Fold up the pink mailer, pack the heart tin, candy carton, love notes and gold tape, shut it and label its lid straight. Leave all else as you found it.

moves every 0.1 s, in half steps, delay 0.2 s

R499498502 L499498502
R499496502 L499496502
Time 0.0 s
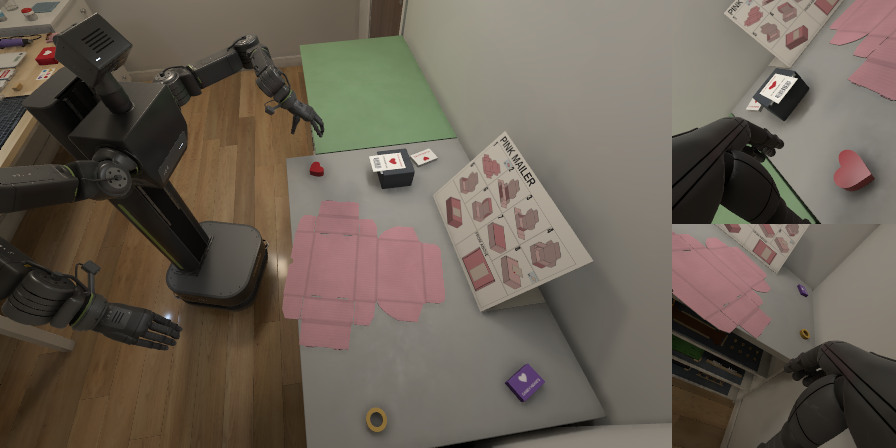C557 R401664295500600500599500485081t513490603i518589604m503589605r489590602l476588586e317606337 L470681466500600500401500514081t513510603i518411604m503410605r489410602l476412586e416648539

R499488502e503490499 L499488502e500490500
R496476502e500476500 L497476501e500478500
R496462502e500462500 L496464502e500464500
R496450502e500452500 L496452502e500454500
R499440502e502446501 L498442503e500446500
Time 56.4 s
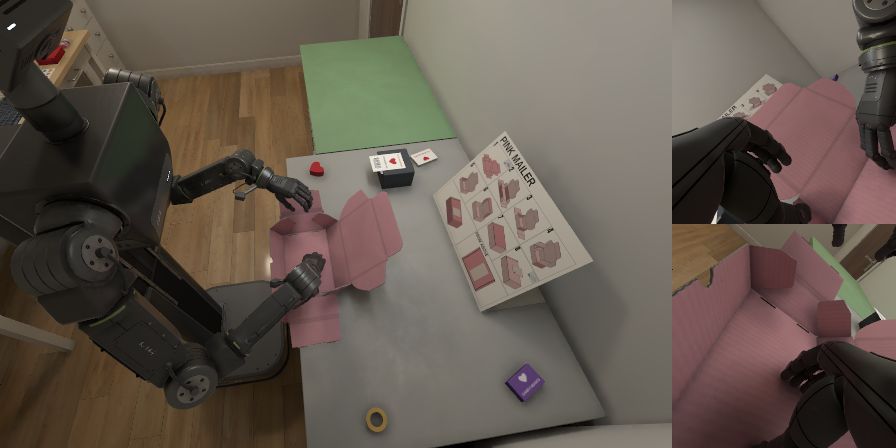C557 R475714348500600501511499599066t513500604i517578605m503579604r489579602l477578590e422670274 L468682385540591487414542529039t512487604i517435605m503435605r489434602l477432592e362676398

hold
hold
L503500499
L506494494500504496500
L510482483499512486500
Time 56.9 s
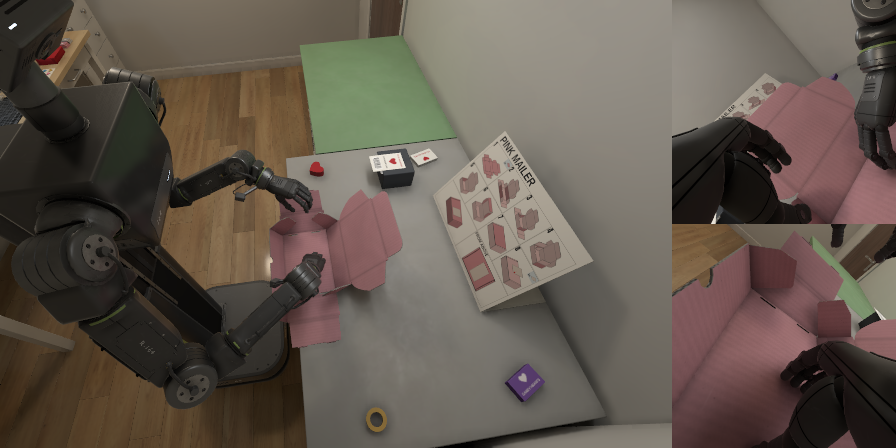C557 R475714348500600501511499599066t513499604i517578605m503579604r489579602l477578590e422670274 L468683385539591487414541529039t512487604i517435605m503435605r489434602l477432592e362676394

L517464468497520475500
L521444454493528461500e507506539
L521424442489534449500e509508550
L515408437483538439500e512508566
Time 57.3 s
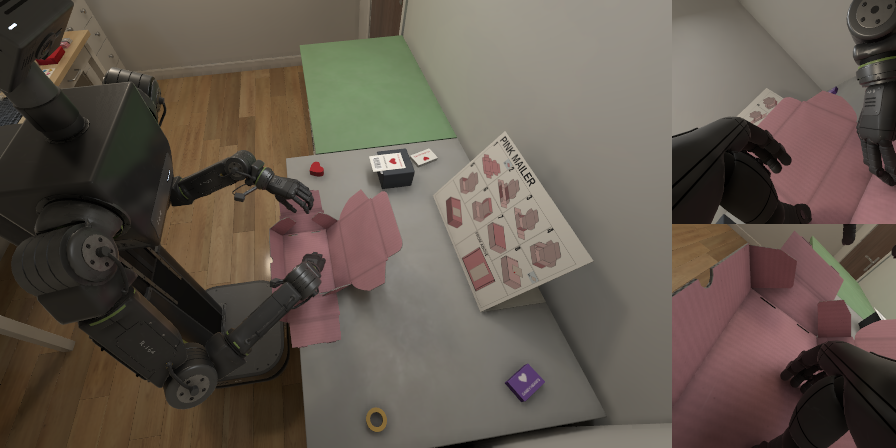C557 R475714348500600501511499599066t513499604i517578605m503579604r489579602l477578590e422670274 L470678381547587483421550535039t512487604i517435605m503435605r489434602l477432592e363676396

L505396438479538434500e515506579
L496390444472532434500e520504591
L490392459466524437500e522500602
L487404478461516448500e527494610
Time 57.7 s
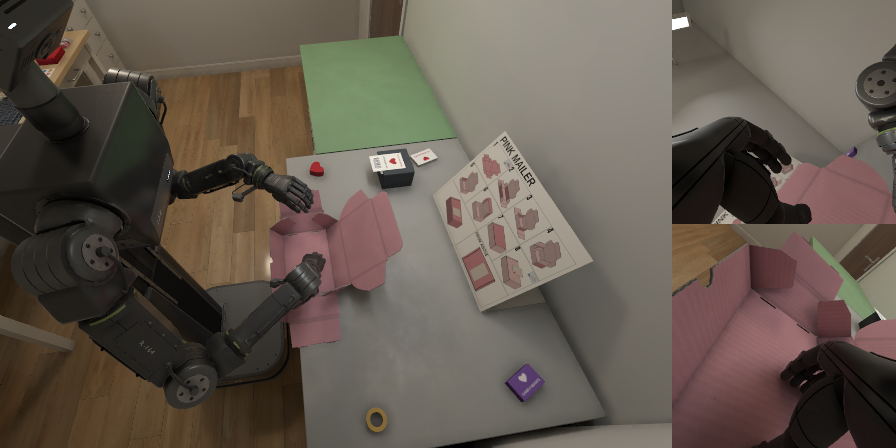C557 R475714348500600501511499599066t513499604i517578605m503579604r489579602l477578590e422670274 L473662370568564464451576544039t512487604i517435605m503435605r489434602l477432592e365678405

L493424503459504464500e528486615
L504454524462494482500e532478617
L517488541467482501500e533470616
L529526553479474520500e533464611
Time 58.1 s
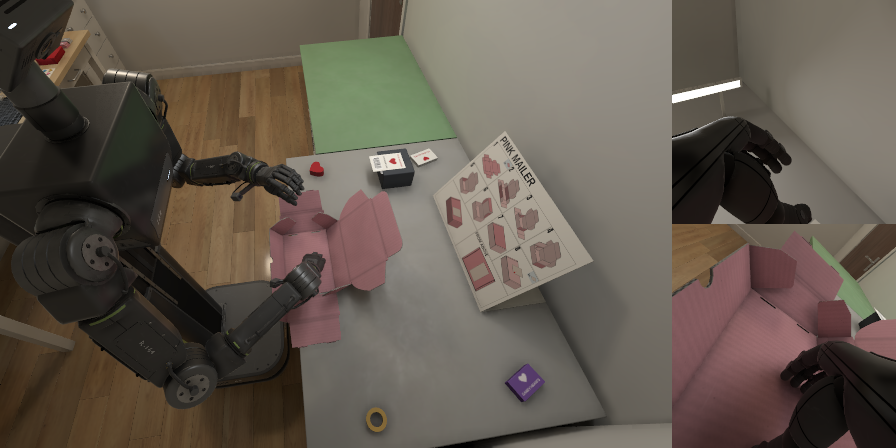C557 R475714348500600501511499599066t513499604i517578605m503579604r489579602l477578590e422670274 L471645366579533448479594528039t512487604i517435605m503435605r489434602l477432592e368677422

L535560558492470537500e531460600
L531594561505470550500e526458588
L522618560516472559500e523456582
L509626562526476562500e520454575
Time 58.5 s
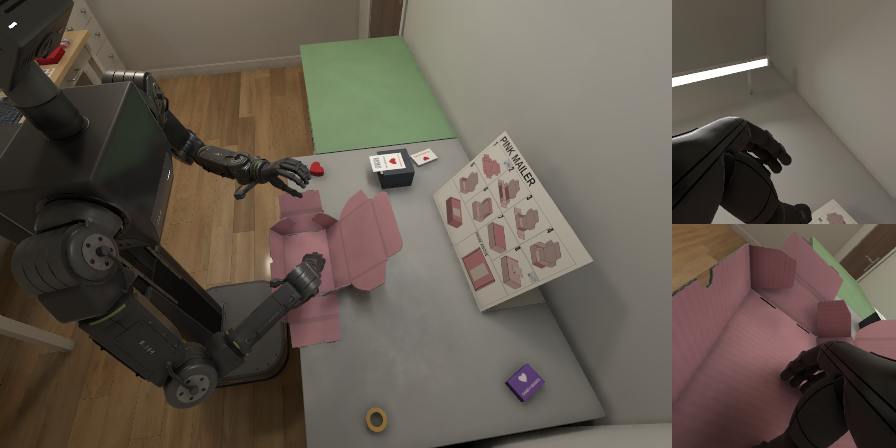C557 R475714348500600501511499599066t513499604i517578605m503579604r489579602l477578590e422670274 L475649375582536455466593513039t512487604i517435605m503435605r489434602l477432592e374671441

L497624559529480560500
L487612553531486554500
L480592544527490544500e512466542
L482566534522494534500e508476528
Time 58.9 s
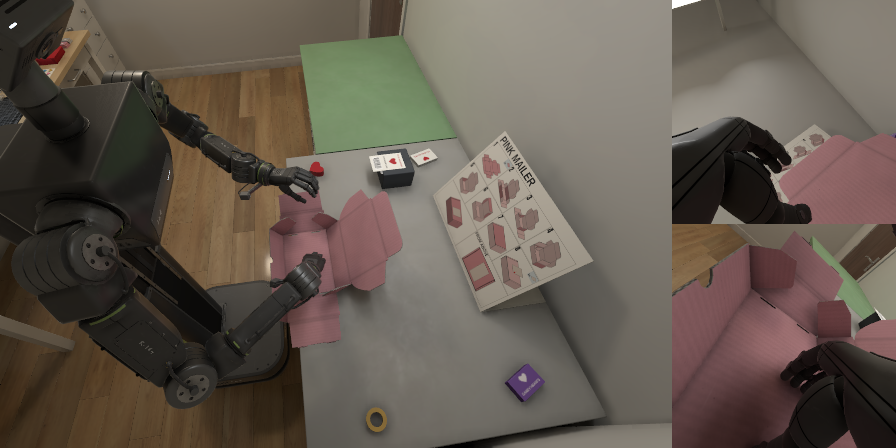C557 R475714348500600501511499599066t513499604i517577605m503579604r489579602l477578590e422670274 L476671386569567473435574517039t512487604i517435605m503435605r489434602l477432592e377664453

L488540521514496523500
L495520509
hold
hold
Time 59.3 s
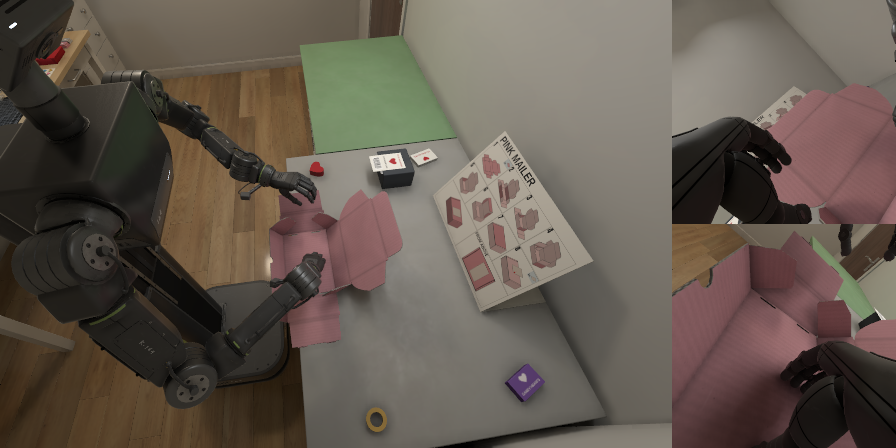C557 R475714348500600501511499599066t513499604i517577605m503579604r489579602l477578590e422670274 L472682392556581484422559522039t512487604i517435605m503435605r489434602l477432592e378660459

hold
hold
Re477518523
Re457532549
Re443540571
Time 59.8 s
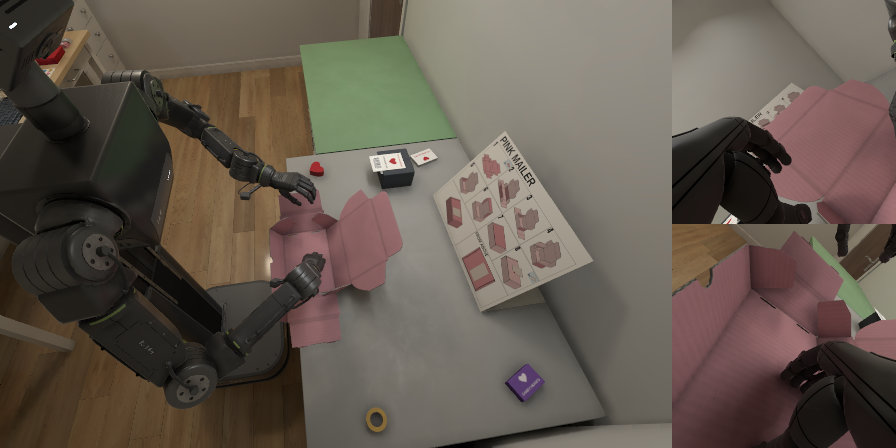C557 R475714348500600501511499599066t513499604i517577605m503579604r489579602l477578590e422670274 L472682392555582484421558522039t512487604i517435605m503435605r489434602l477432592e378659459

Re440538583
Re442534591
Re453524577
hold
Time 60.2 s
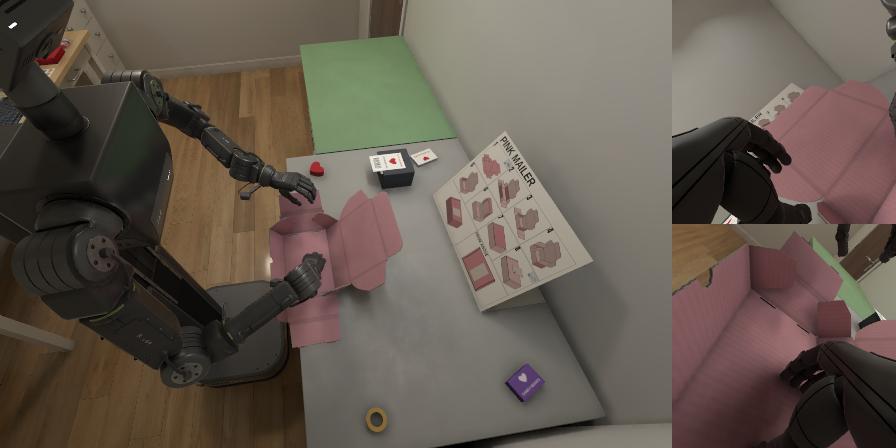C557 R475714348500600501511499599066t513499604i518577605m503578604r489579602l477579590e415675283 L472682392555582484421558522039t512487604i517435605m503435605r489434602l477432592e378659459

hold
hold
hold
hold
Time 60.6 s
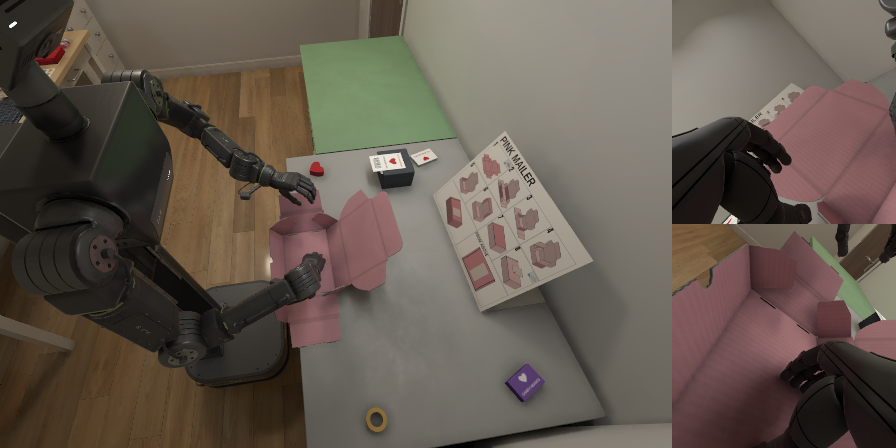C557 R475714348500600501511499599066t513499604i517577605m503578604r489579602l477579590e410678292 L472682392555582484421558522039t512487604i517435605m503435605r489434602l477432592e378659459

L496516472505500515500
L488530442507500530500
L486540419511502539500
L488544411513504545500
L497552419513504545500
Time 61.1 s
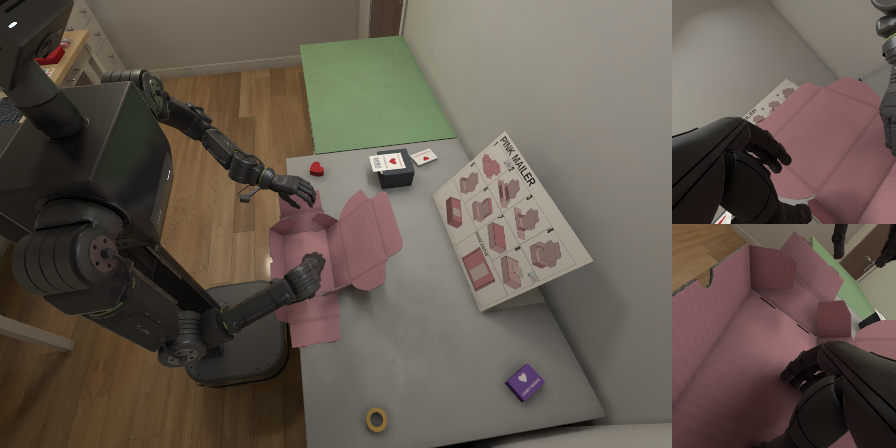C557 R475714348501600501511499599066t513499604i517577605m503578604r489579602l477579590e410678293 L471685388550586486418552523039t512487604i517435605m503435605r489434602l477432592e381661457

L508564428514504546500
L520578440513502545500
R499522495 L527588448514502543500
R498510492502502501500e499498483 L523588458512500538500
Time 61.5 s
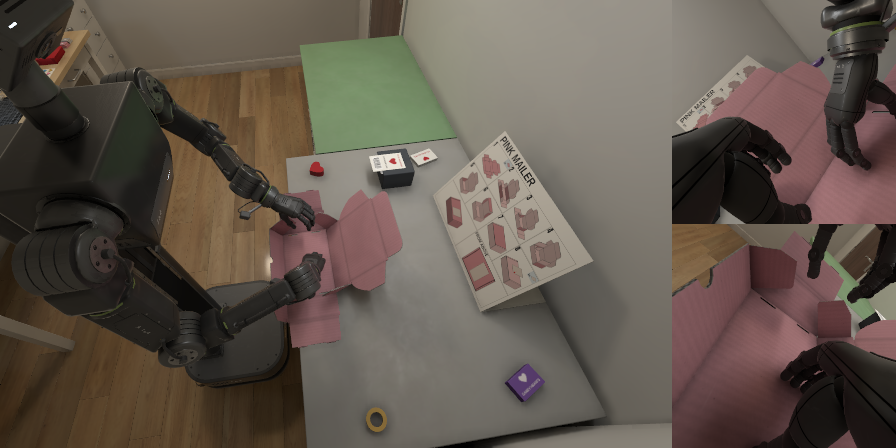C557 R475714348501600501511499599066t513499604i517577605m503578604r489579602l477579590e410678293 L469694375526596492408528527039t512487604i517435605m503435605r489434602l477432592e393669446

R498492485504502500500e502494462 L516582465509500531500
R497452475514502499500e508484428 L509568477505500519500
R496412465523504497500e515472402 L503552488
R487392459525508497500e508462390 L499532495
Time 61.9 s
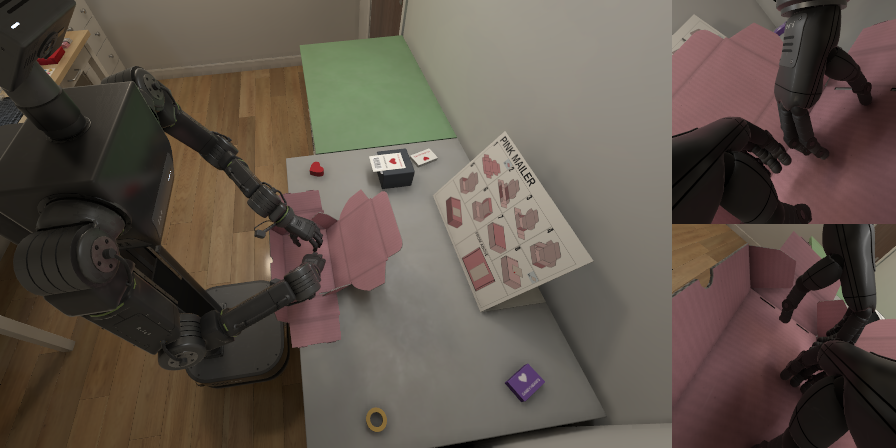C557 R475714347500600501511499599065t513501604i518578605m503580605r489579602l477579590e410678290 L472709368503600499404504528039t512487604i517435605m503435605r489434602l477432592e403672434

R478396459526514495500t500499500i500501500m500501500l500502499e491460392
R468424460525522494500t500498500i500502500r500501500e457468413 Li501498500
R462452458525530494500m500502500l499503499 Lm500500501
R452474459523536493500i500502500r500501500l499503499 Lt501501501i502499501
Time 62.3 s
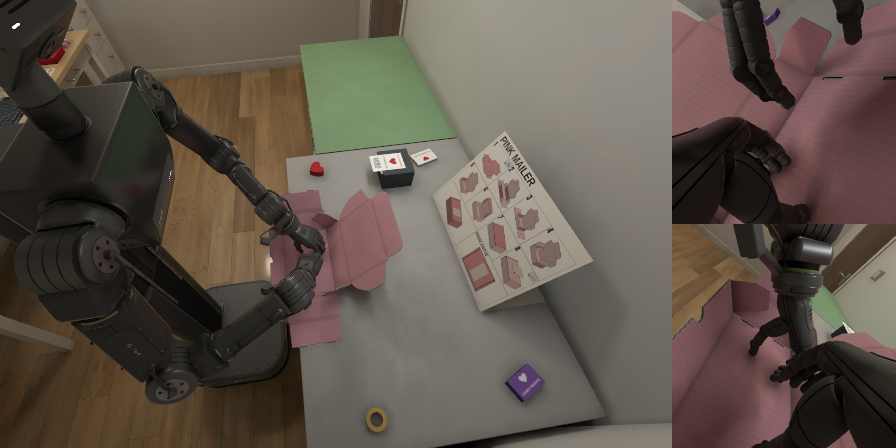C557 R474699342503599514516486598065t512500604i518578605m503578605r489579602l477579590e410673274 L473714366500600500404500529039t512487604i516435605m503435605r489434602l477432592e404673432

R446484458521540492500t500498500i500502500m500502500r500502500l499503499 Lt502500501i502498501m500499501
R444488457521542489500
R444488457521542489500i500501500m500502500r500502500l500502499 L495516501
R444486457520542491500
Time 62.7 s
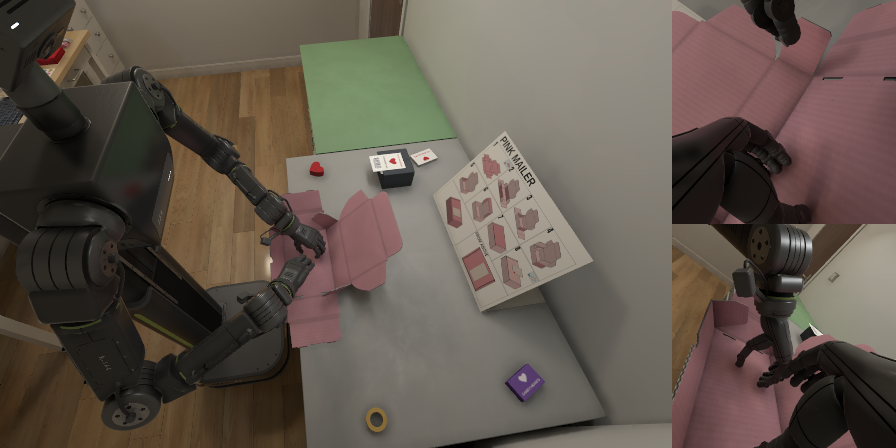C557 R467693335511596526533472590070t512498604i518581605m503580605r489581602l477581589e395670265 L473714366500600499404500528039t512487604i517436605m503435605r489434602l477432592e404673432

R444486457520542491500t500499501i500501500r500501500
R444490457518542490500m500501500e363446522
R450498458517538491500t500499500e378444524 Lt503501501i501498501
R462528466511528493500e418454511
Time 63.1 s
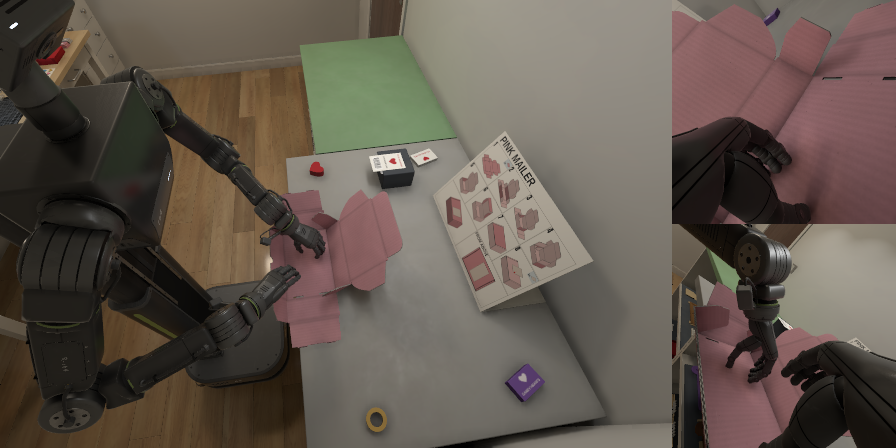C557 R458690328524591533551459576073t512497604i518582605m503582605r489583602l477582589e371664264 L473714366500600499404500529039t512486604i518435605m503435605r489434602l477432592e404673432

R478560475508516495500e465470493 Li501498500
R490586485504504498500 Lt503502500
R504590489502496501500 Lt503503500
R528564492500488500500
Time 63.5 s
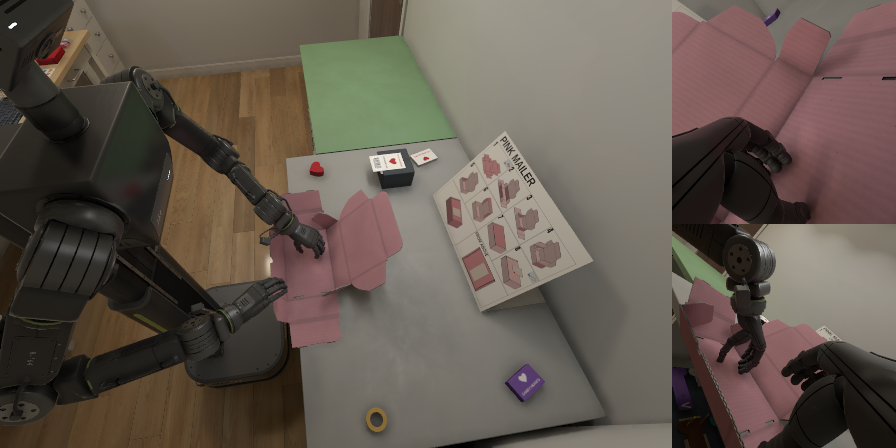C557 R451693323534587535561451562074t512496605i518583605m503583605r489583602l477582589e356656266 L473714366500600499404500529039t512485605i518434606m503434605r489434602l477432592e404673432

R553530497499480502500 Lt504503500
R575498508500474500500
R585480518499472502500
R580474534500472500500 Lm501499501
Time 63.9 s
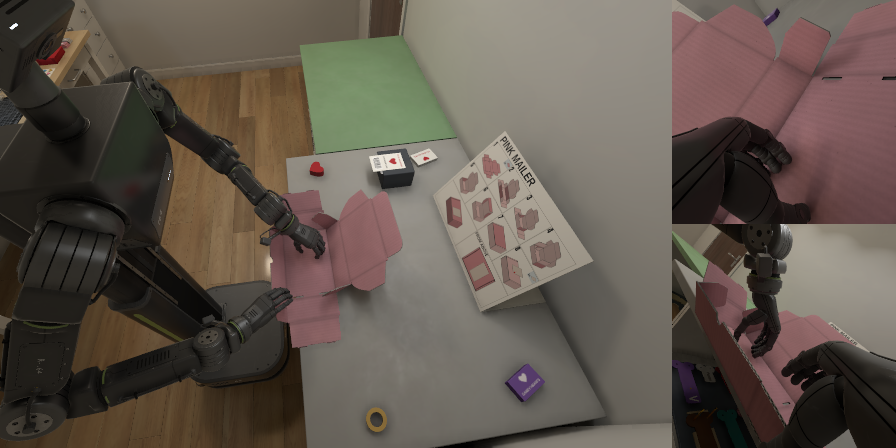C557 R454705322532587538557450565074t512496604i518583605m503583605r489583602l477582589e364658261 L473714366500600500404500529039t512486604i518434605m503434605r489434602l477432592e404673432

R566474549500474500500
R540478569500476500500 Lt505503501
R514480581500482500500t500502501
R488484586500488500500t501503501e521528538 Li500498501
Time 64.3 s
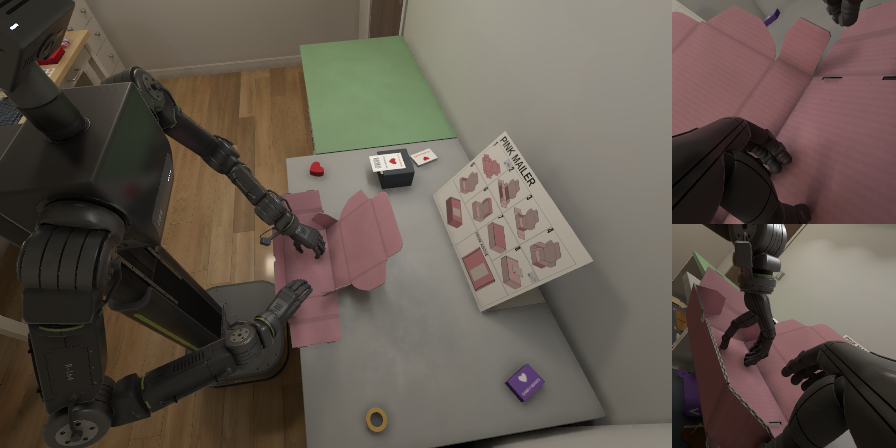C557 R467702327525587543546450574076t512494604i518583605m503583605r489583602l477582589e382664258 L473714366500600500404500529039t512487604i518435605m503435605r489434602l477432592e404673432

R469490582500492500500e497526543 Li499498501
R458502570t502503501
R455506555
R474492528500502500500t502503500 Lm500498501
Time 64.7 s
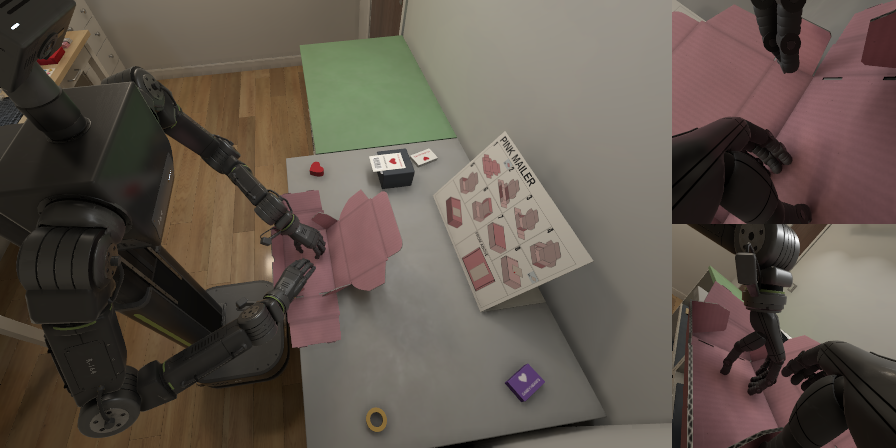C557 R467699340521587544540451578075t511495604i518583605m503583605r489583602l477582589e388669264 L473714366500600499404500529039t512487604i518435605m504435605r489434602l477432592e404673432

R498470503500506500500t503502500
R521450485500508500500
R532440470503510499500 Li499498500
R524448452507510497500e495484474
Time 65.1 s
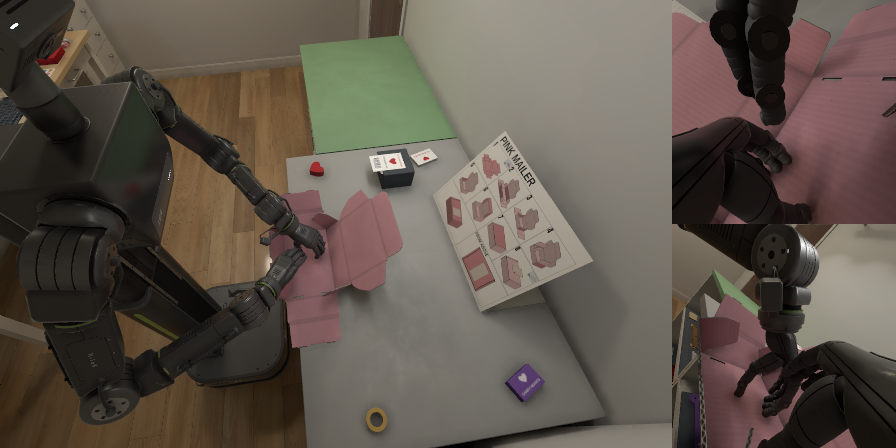C557 R462698347521587544540451578072t512498605i518583605m503583605r489583602l477582589e385670267 L473714366500600499404501529039t512487605i518435606m504435605r489434602l477432592e404673432

R509462431511510493500t500499500e474466454
R489482407519510488500t499498500e448444436 Lt505503501
R475500387523510486500e423440446 Li499497500m500498501
R471508370526510483500t499499500e405452483
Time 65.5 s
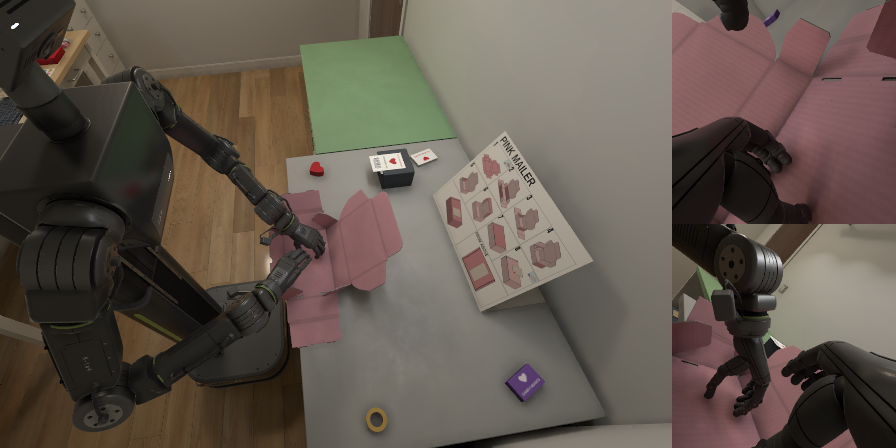C557 R466689339525585545543448574073t514497605i518583605m503583605r489583602l477582589e384668263 L473714366500600499404500529040t512487604i518435606m504435605r489434602l477432592e404673432

R469512362526512483500
R466512358527512482500 Lt505503500i500498500
R467514365526512481500
R476510404518508485500
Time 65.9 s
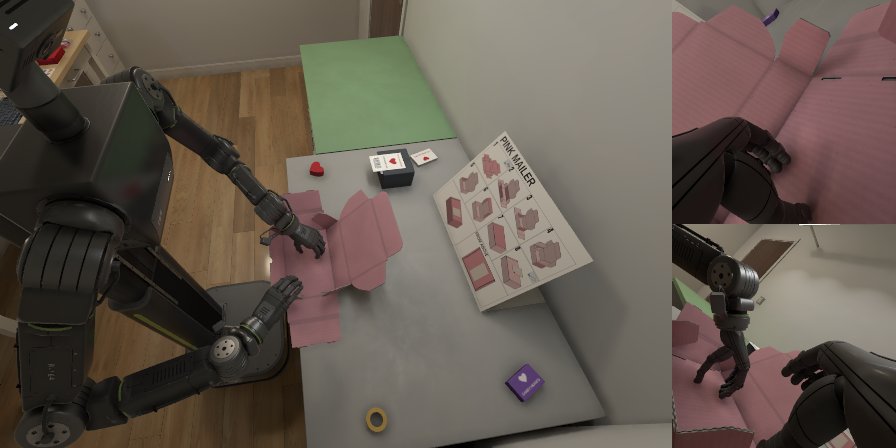C557 R462689320534576556542435563075t513495605i518583605m503583605r489583602l477582589e370660259 L473714366500600500404500529040t512487605i517434605m503435605r489434602l477432592e404673432

R487506448 Li501499500
R495504481504502498500
hold
Lm499498501
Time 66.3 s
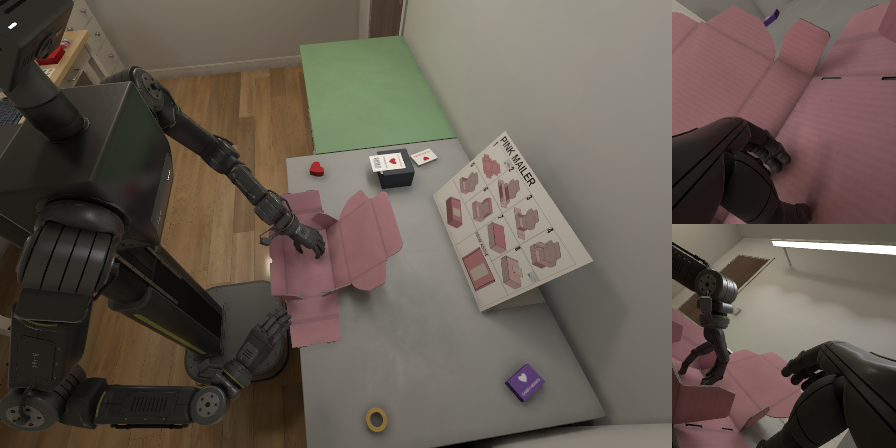C557 R458690302543565562538424553075t513495605i518583605m503583605r489583602l477582589e362660265 L473714366500600500404500529040t512487604i517434605m504434605r489434602l477432592e404673432

Li501500500
R502520504
R505554508 L496518502
R507584511501500498500e527532525
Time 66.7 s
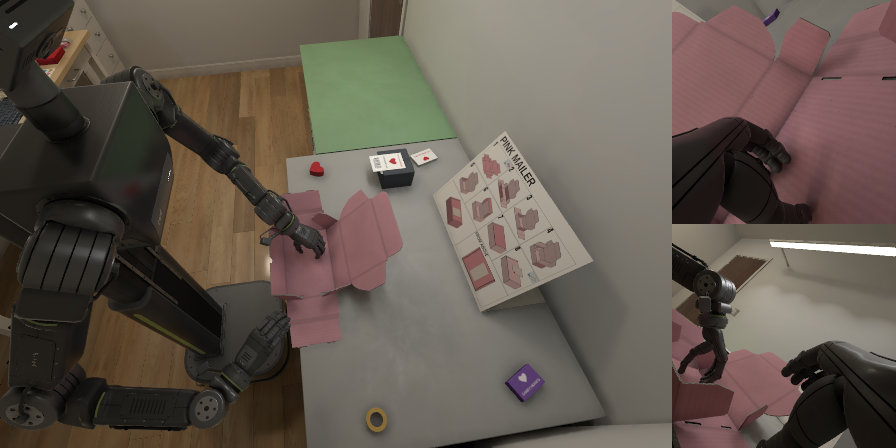C557 R458690301544565562539424552075t513495605i518583605m503583605r489583602l477582589e362660265 L473714366500600500404500529040t512487604i518433605m503435605r489434602l477432592e404673432

R510600515 L495520504t506503500i500501500
R514602515
R515596514 Lt506503501
R523576512498498499500
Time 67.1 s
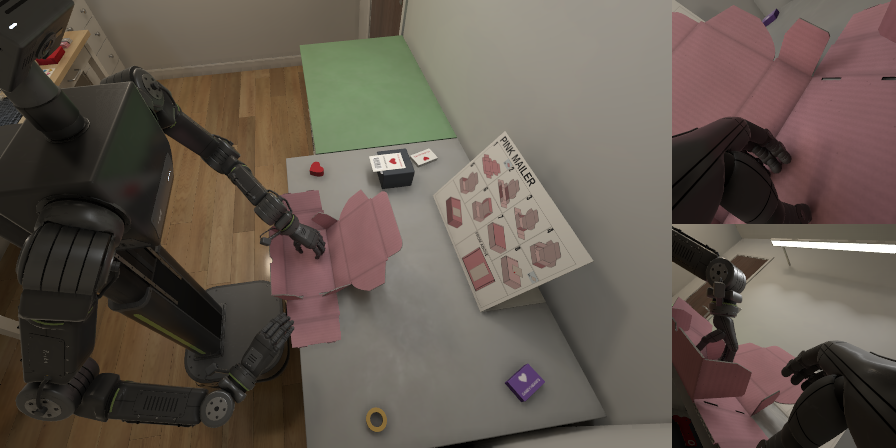C557 R458702303544564563538423551075t513495605i518583605m503583605r489583602l477582589e365664269 L473714366500600500404500529040t512487604i518434605m503435605r489434602l477432592e404673432

R534548509497496501500
R546524509497494501500 Lm499498502
R554512507499492502500 L498522503i499502501
R546506505
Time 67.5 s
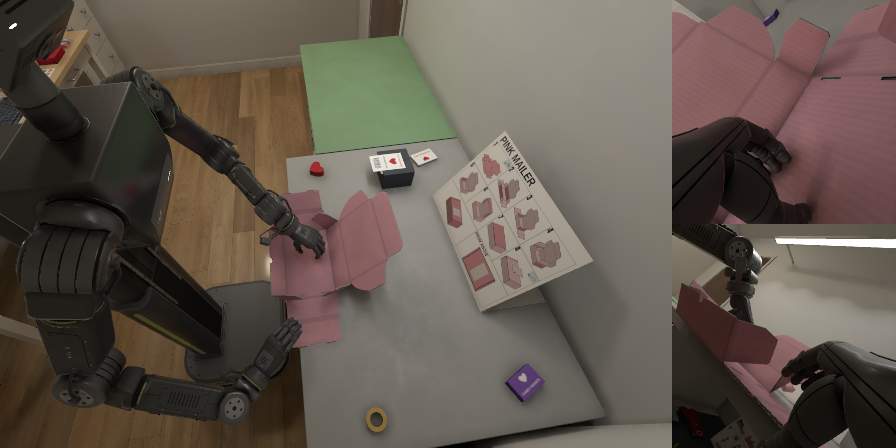C557 R462715305544563563537423552075t513495605i518583605m503583605r489583602l477582589e374670274 L473714366500600500404500529040t512487604i518433605m503434605r489434602l477432592e404673432

R528502503
R513488501498496499500 L495522504i499502500
R504464500498492499500e499488474 Lm500496501
R502440501500488500500t500502500i500499500
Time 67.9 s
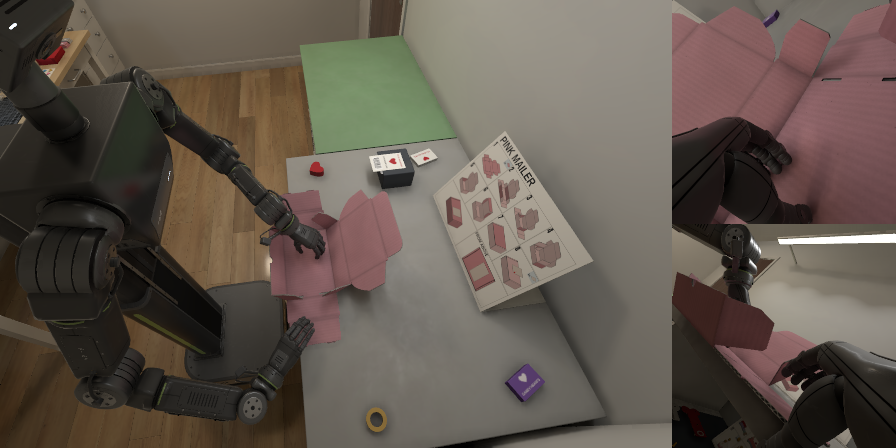C557 R469717306542564565535423553075t513495605i518583605m503583605r489583602l477582589e382672273 L473714366500600499404501529040t512488605i518435606m503435605r489434602l477432592e404673432

R499426506499484502500t500507501i499496501m500498500r500495500l500497502
R498416515499484502500t500512502i499493501m500497500
R498410527496484502500t500516502i500492501m500496500
R500408539493488503500t499514501i500494501m500497500 Li500502499
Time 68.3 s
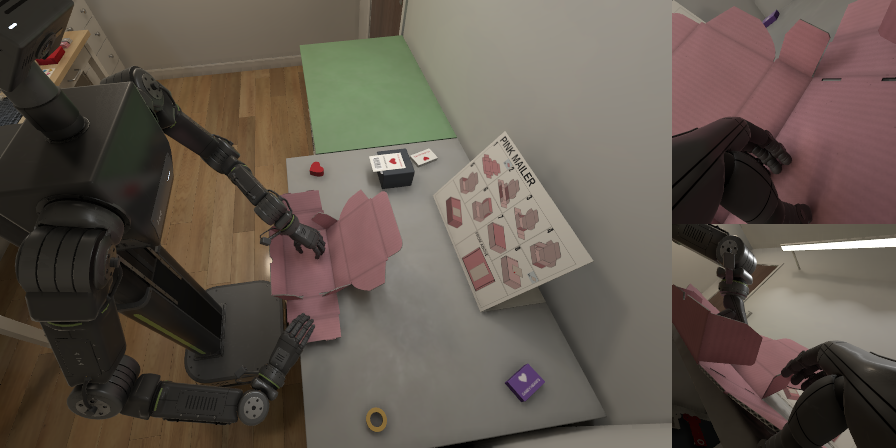C557 R470709306538564567532423556072t513497605i518581606m503583605r489582602l477581589e382670268 L473714366500600499404500529040t512487605i518434606m503435605r489434602l477432592e404673432

R503412553492492505500t499513500i500495500m500497500e498476461
R511422563493496503500t500506500i500498500e510482468 Lm500496501
R527432568t500507500i500498500 Li499500500
R545444569497502501500t500502499i500499500m500498500r500498500l500498501 Lt506503500i500499500
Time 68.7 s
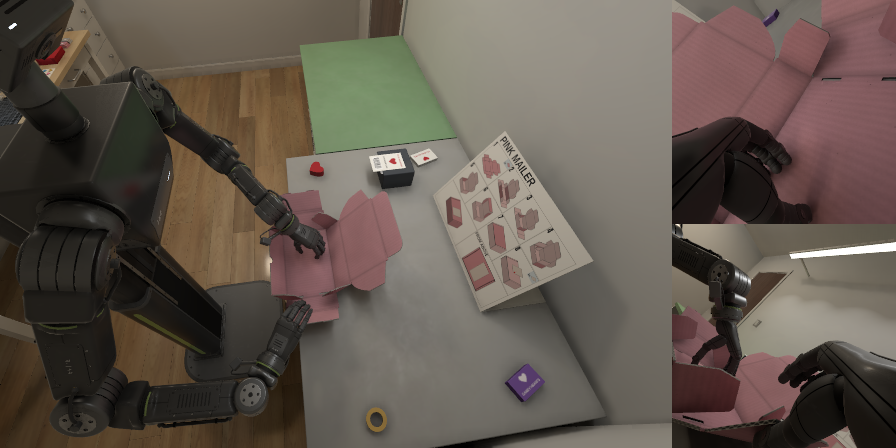C557 R469694311531568567529426561051t513512607i517573607m503578605r489578602l477579590e380666262 L473714366500600500404500529039t513487605i518436605m503435605r489434602l477432592e404673432

R562454568t500503499m500498500r500496500l500497501
R571462568500506500500t500503499i500498500m500498500 Li501498501
R576470572500508500500t500485498i500507499m500502500r500502500l500502499
R563480578497508501500t500492499i500500499m500495500r500496500l500497500 Lm500496502
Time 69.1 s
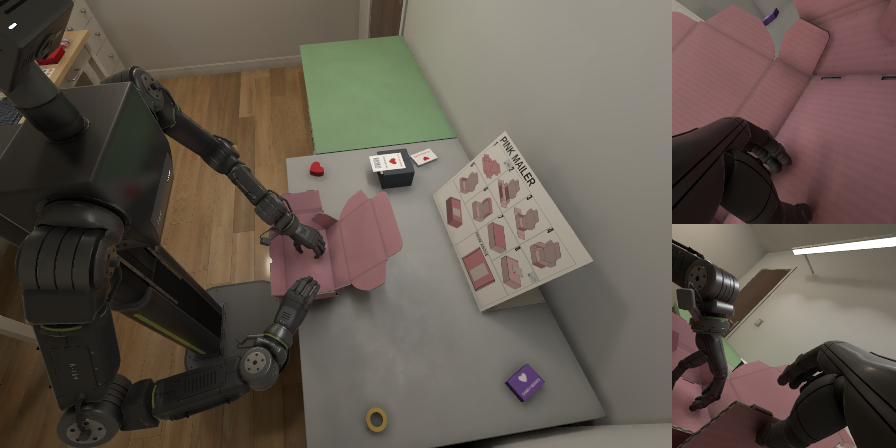C557 R475684323531570565530428563046t513515606i517571607m503576605r489576602l477577591e387665259 L473714366500600500404500529039t513487604i517436605m503434605r489434602l477432592e404673432

R539490582496508502500t500487498i500505499m500500499r500501500l501500500 Li500497501
R516502586496508502500t500492498i500503499m500501499r500502500
R502512585496508502500t501493499m500503500l500502500
R497524582493510503500l500501500 Li500496500
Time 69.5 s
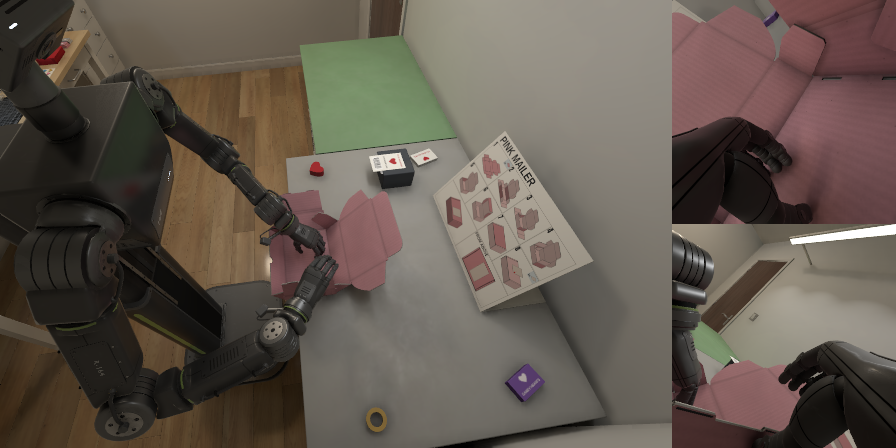C557 R486680335532571563533430563057t512504605i517573606m503574605r489574603l477575591e400668262 L473714366500600499404501529039t513487604i518436605m504435605r489434602l477432592e404673432

R495538574492512505500t501499500l499502499
R497550559490514505500t502501500 Lt505502501i500496500
R500556539489516507500t502502500 Li500496500
R500550523489514507500t502503501 Li500496501
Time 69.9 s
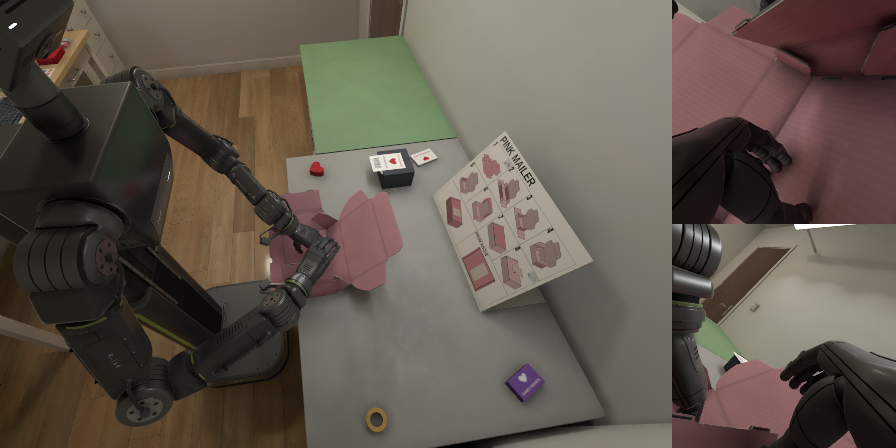C557 R486683349534574558538433563067t512497604i517577605m503577605r489577603l477577591e402671268 L473714366500600499404501529039t513487604i518436605m504434605r489434602l477432592e404673432

R501532510492510505500 Lm499497502
hold
R502508501 Lt504503501
Rt500499500
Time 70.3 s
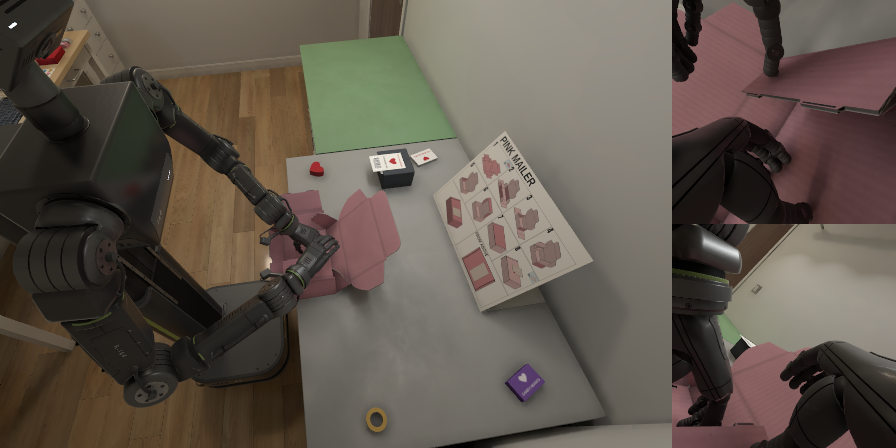C557 R485691354536578551546438564062t513502604i517577605m503577605r489577603l477576591e400675275 L473714366500600499404500529040t513487605i518434606m504434605r489434602l477432592e404673432

hold
Li501498500
Rt500498500 L495514504500498500500t504506500i501496499m499494501r500497500l500498500
L486478508498498487500t504507500i501495499l500497500e480498521
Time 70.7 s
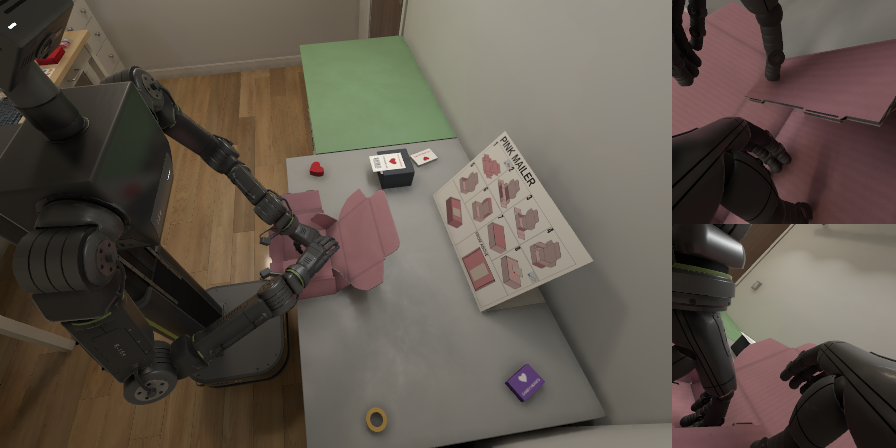C557 R485692354536579550546439564061t513503605i517577605m503577605r489577603l477576591e399675276 L473714366500600499404500529040t513486605i517434606m503434606r489434602l477432592e404673432

L473436510492498474500t504508500i500497500m499494501
Rt499498500 L464396506489498463500t500509500i500497500m500493500r500496500l500496500
Rt498498500 L452382502489496461500t497503500m501498499r500495500l500496500
L446400486489488463500t496505500i500494500m501495499r500492500l500493499
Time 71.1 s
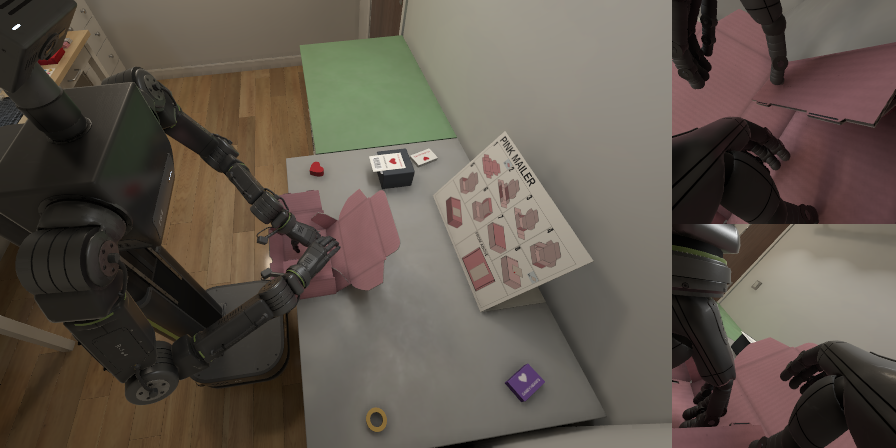C557 R486692354536579550547439564062t514502605i517577605m503577605r489577603l477576591e399675276 L472711366506600498404506529050t517492605i518429605m503429606r489432602l477430592e401673435

Rt498498499 L441428469491478469500t497502499m500498499
L438454451492468474500t498507499i499491500m500492499r500491500l500493497e410534417
Rl500502499 L436472440495462478500t499503500i499497500m500497500r500496500l500497499e388536383
L443490435495464481500t500508500i500493500m500493500r500493500l500494497e386526371
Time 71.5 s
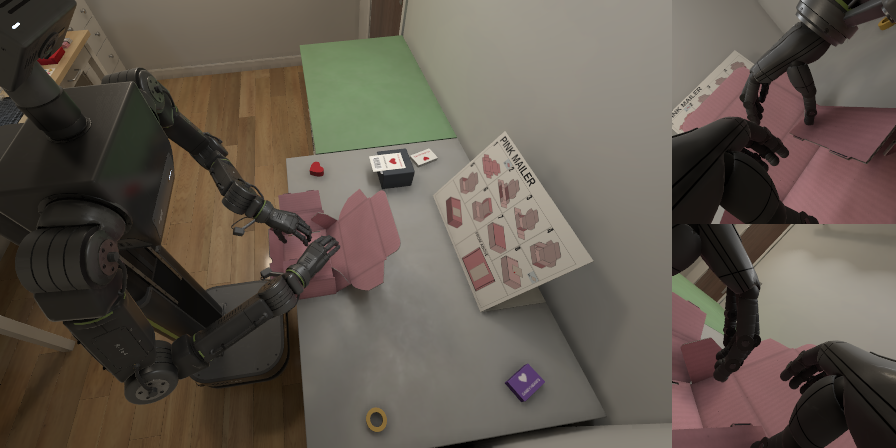C557 R486692354536579550547439564062t513502605i517577605m503577605r489577603l477576591e399675276 L464694365526596493406527522061t513498605i518424605m503424605r489424603l477423591e391674436

L457506436498470485500t500502500i500499500m500499500r500499500l500497499e404512381
Rt498497500 L479524445498480492500t500505500i500496500m500495500r500495500l500495497e442504414
L495538457t500502500m500497500r500498499l499496498
L503546472500492500500
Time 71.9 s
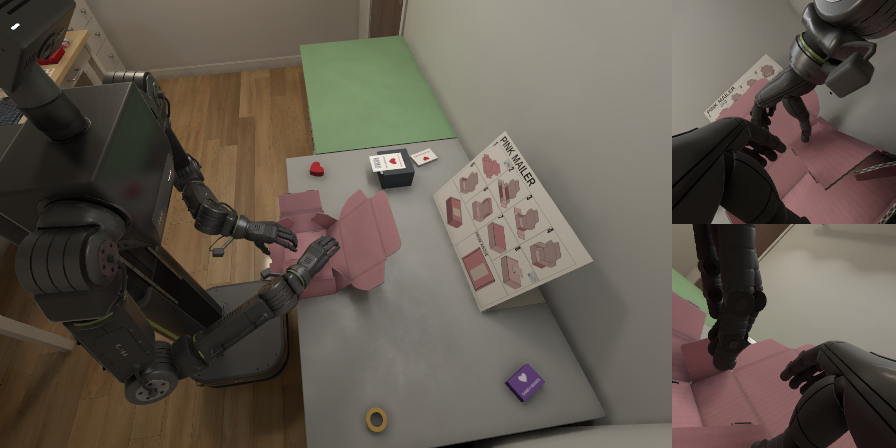C557 R486692354536579550547439564061t513503604i517577605m503577605r489577603l478575591e399675276 L455691354538592497408538503075t513505605i518417605m503417605r489417603l477419589e374679416

Rt499497500 L503544483499490502500l500499500
L501530491r500499500
hold
hold
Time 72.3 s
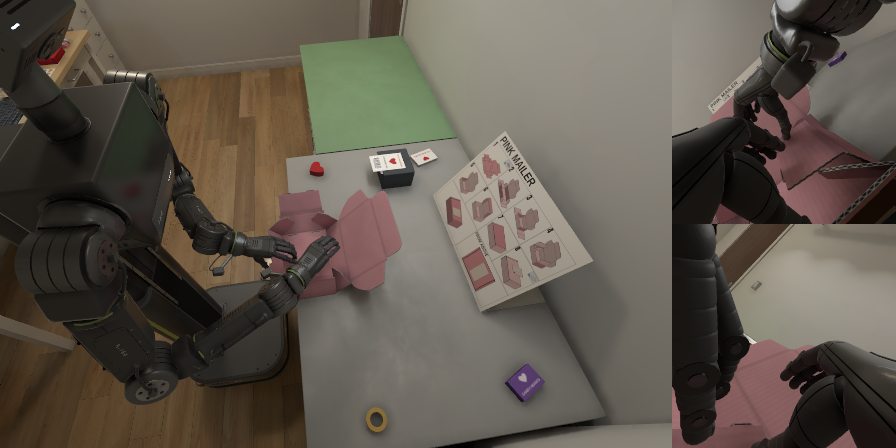C557 R486692354536579550547439564062t512502604i517577605m503577605r489577603l478575591e399675276 L455698348539592499408539496079t512507604i517415605m503415605r489415602l476415587e371679408

Rt499497500
hold
hold
hold
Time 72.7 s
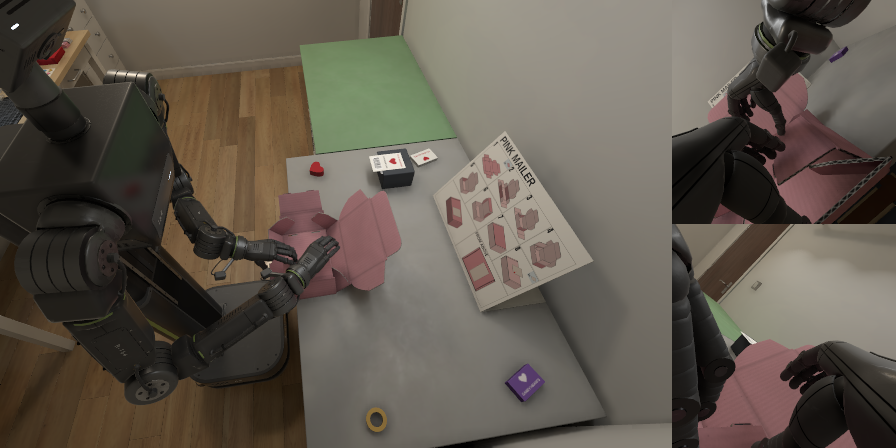C557 R486692354536579550547439564062t512502605i517577605m503577605r489577603l478575591e399675276 L455700348539592500408539495080t512507604i517415605m503415605r489414602l477415587e371679407

hold
Rt499496499 L496500502
hold
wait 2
R499492486497504512500t499495500i500502500m500502500r500501500l499504499
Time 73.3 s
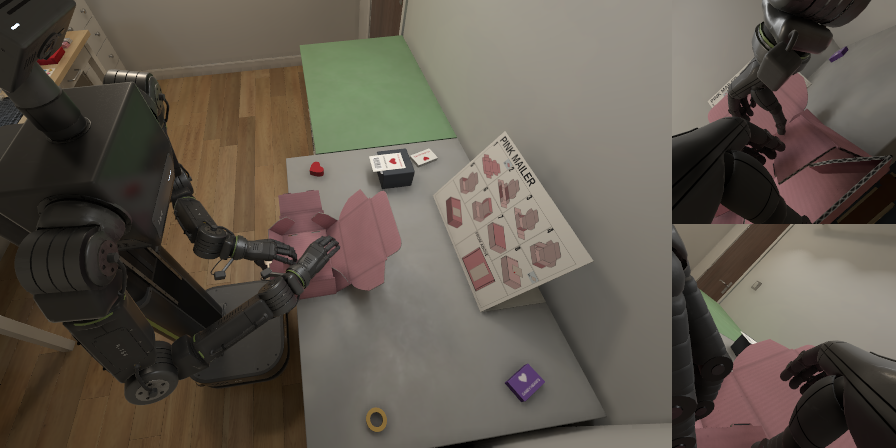C557 R486692354536579550547439564062t512502604i517577605m503577605r489577603l478576591e399675276 L455700348539592500408539495080t512507604i517415605m503415605r489414602l477415587e371679407

R500482469496510526500t499494500r500502500l499504498
R500476458494514536500t500494499i500502500m500503500r500502500l499504498
R500474453494516541500t501496499i500503500m500503500r500503500l500503499
R502474450493518543500t501500500
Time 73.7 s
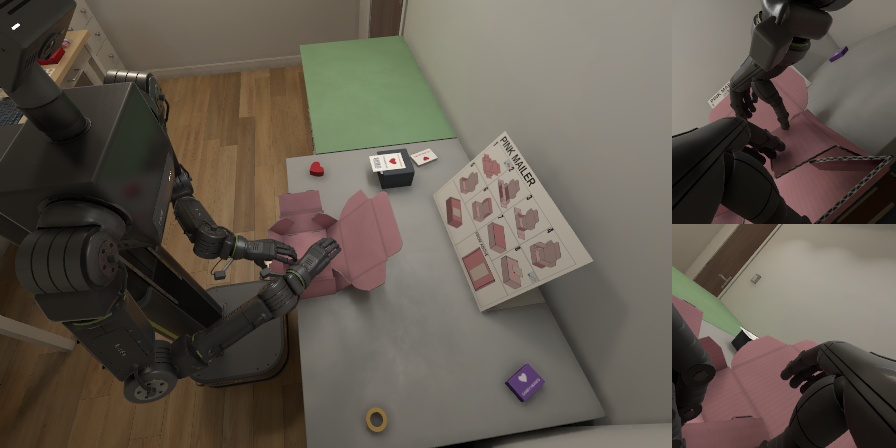C557 R486691351530583548554444563068t512498604i518578605m503578605r489579603l477579590e399675276 L455700348539592500408539495080t512507604i517415605m503414605r489414602l477415587e371679407

R504476451493518543500t501500501i500503500m500502500r500503500l500502499 L499500502m500501500
R504476451493518543500m500502500
R503476453493516543500t500499500i500502500m500502500r500502500l500502499
R501474452491516541500m500502500r500502499e541488478
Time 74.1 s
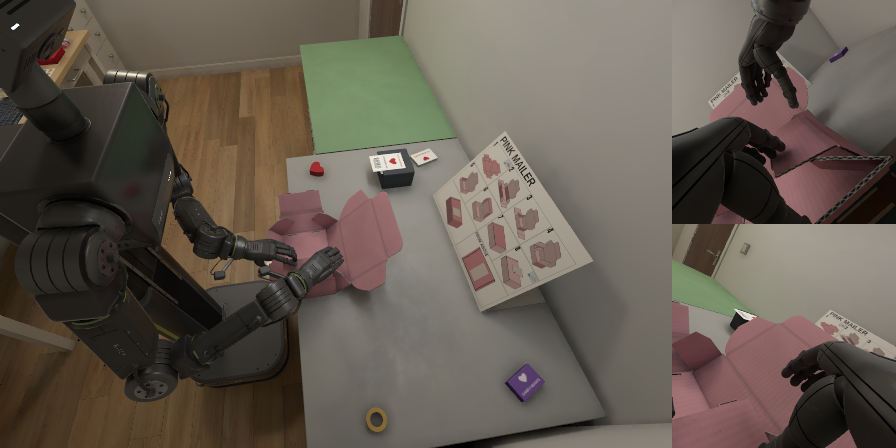C557 R486687342513589543572462558073t513496604i518582605m503581605r489582603l477581589e400675277 L455700348539592500408539495080t512507604i517415605m504414605r489414602l477415587e371679407

R500476453491516541500t500498500i500502500m500503500r500503500l500504498e547478461 Lm499502501
R501478452493516543500r500502500e551468447
R503482448496514542500t500498500i500502500r500502500l500503499e549462438
R506496443503510537500e537458436
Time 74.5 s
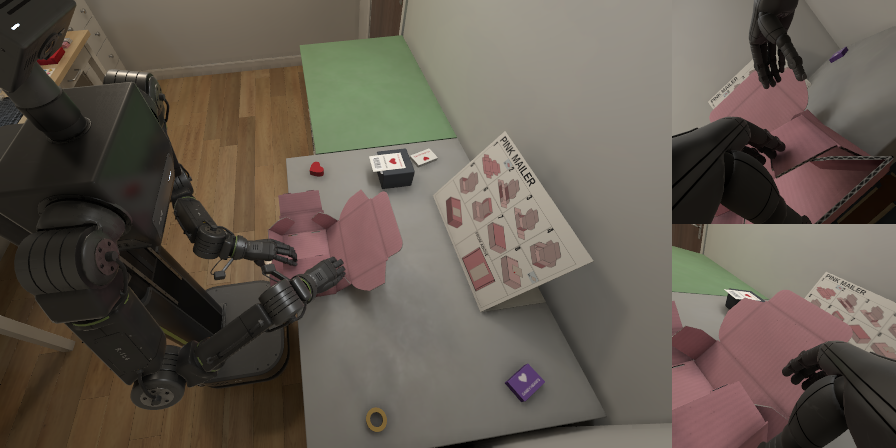C557 R485683334494592538584483552077t513494604i518584605m503584605r489585602l477583589e406674273 L455700348539592500408539495080t512507604i517415605m504414605r489414602l477415587e371679407

R511510439513508533500e523456435
R518528431524504531500e510456436
R523540427531502526500e504466451
R525548424537502524500 Lm500502500
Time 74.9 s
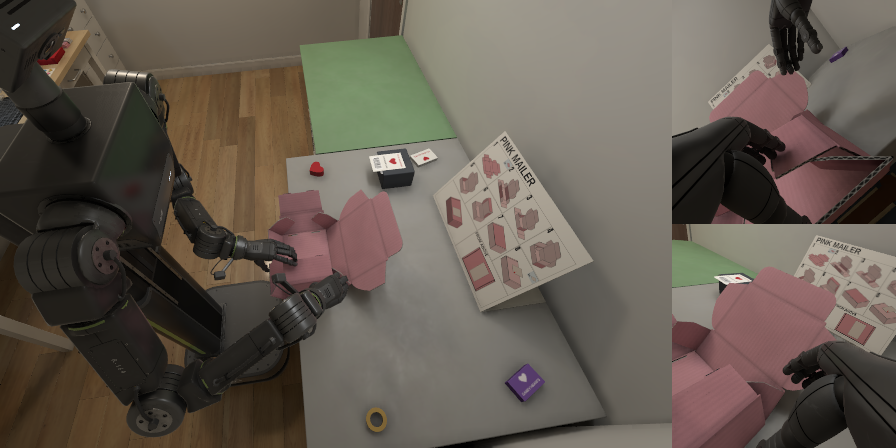C557 R486683324477588542588501547080t513493604i518586605m503585605r489586602l477585587e413667263 L455700348539592500408539495080t512507604i517415605m503415606r489414602l477415587e371679407

R526552427538502523500e507488488
R529554429538502523500e523490497
R536556437539502521500e544490505 Lm500502500
R549562462537502520500e569492521
